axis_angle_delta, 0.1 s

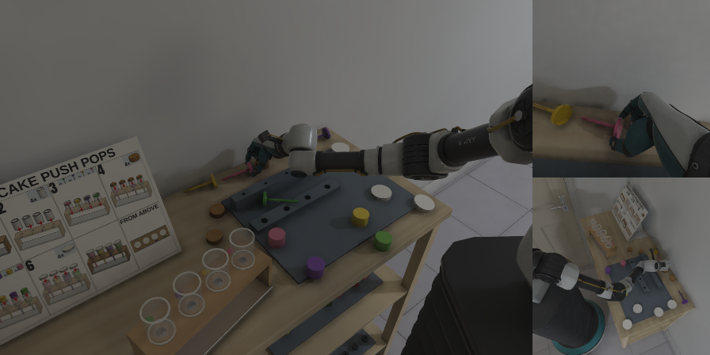R 458 -662 30, 47 6 -88, 33 -94 11, 23, tips 15 19 124, 15 72 125, 6 44 67, -10 40 60, -21 39 54. Base. Camera 446 299 803, -3 -76 -65, -100 3 1

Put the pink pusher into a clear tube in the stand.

position: 0.0 0.1 0.6; gripper: 0.9; thumb: 0.1 1.0 -0.1; index: 0.1 -0.9 -0.1; middle: 0.0 0.0 -0.3; ring: 0.0 0.1 -0.3; little: 0.0 0.1 -0.2
base: 0.0 0.0 0.0
